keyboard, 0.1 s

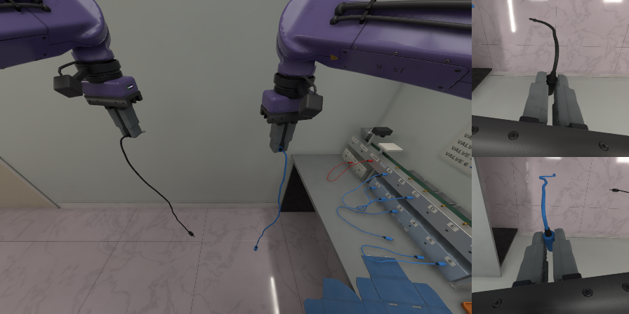R 102 208 313, -1 100 4, -97 0 -22, 13. L -263 192 352, 0 100 4, -99 0 16, 12. Base. Head 0 38. Camera 787, 0 62 79, 100 0 0

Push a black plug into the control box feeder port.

R> x13 L> x12 B 5 0 0.0
